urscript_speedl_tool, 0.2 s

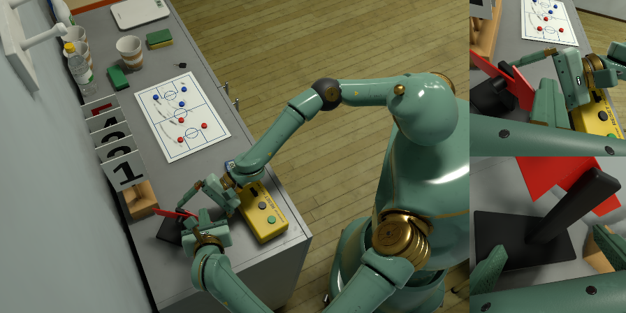R -142 1070 478, -73 48 -49, -66 -67 34, 108. L -110 957 433, -16 48 86, 97 -8 23, 0. Camera 1958, -3 85 53, 100 3 0

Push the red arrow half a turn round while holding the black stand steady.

speedl(in_tool([0.001, 0.001, -0.001, 0.00, 0.00, 0.00]), a=5) # right
rq_move(0) # right
speedl(in_tool([-0.043, 0.019, 0.007, -0.01, -0.02, 0.04]), a=5) # left
rq_move(254) # left
